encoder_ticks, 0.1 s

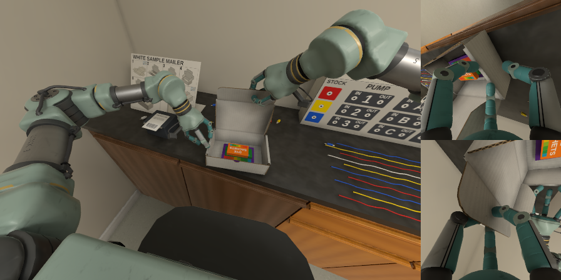R joints 105 35 -81 112 -126 80 110, 553 -34 260, 56 44 -70, -65 76 -4, 0, tips 0 -7 145, 8 5 146, -6 1 146. L joints 91 46 -87 109 -101 82 129, 475 124 81, 2 -44 -90, -3 90 -44, 45, tips 0 30 147, 26 -16 146, -26 -16 147. Torso joints 405. Base. Head 13 46. Camera 101 17 486, 68 15 -72, 22 -98 0
3243,2443,1130,3326,617,2958,3297,0,0,-7,145,8,5,146,-6,1,146,3081,2574,1055,3285,904,2984,3516,45,0,30,147,26,-16,146,-26,-16,147,405,0,0,2048,2191,2569

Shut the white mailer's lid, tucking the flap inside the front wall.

3238,2443,1129,3326,609,2951,3300,38,0,20,125,-26,-14,115,28,-16,112,3074,2568,1045,3285,890,2980,3525,43,0,30,147,26,-13,148,-26,-13,147,404,0,0,2048,2190,2569
